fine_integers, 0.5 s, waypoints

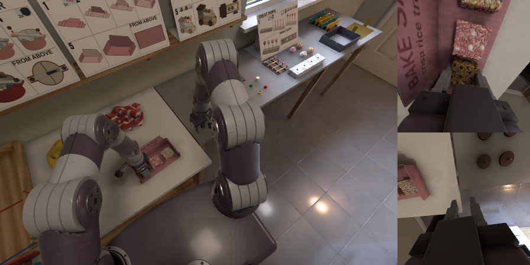R 422 -296 129, 0 0 -100, 15 -99 0, 30. L 413 34 23, -1 0 -100, -99 -16 0, 52. Base. Camera 4 -37 863, 46 -27 -84, -51 -86 0
42182,-29588,12897,-31280,-2415,38,3037,41314,3401,2282,23917,-20356,-92,5193,0,0,0

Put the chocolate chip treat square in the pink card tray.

42171,-29601,12895,-31275,-2414,39,3037,41324,3348,2083,23929,-20366,25,6388,-1,11,4
